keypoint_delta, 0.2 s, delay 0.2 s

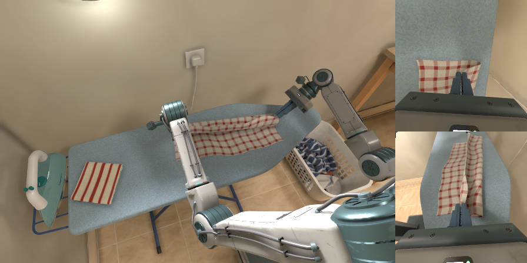R 332 767 621, -71 64 -31, -32 10 94, 2. L -102 769 536, -7 96 29, -20 -30 93, 2. Camera 1714, -2 82 57, 100 2 0

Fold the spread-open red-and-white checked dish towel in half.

R502510476502498493499500502 L501511478502500499500498507
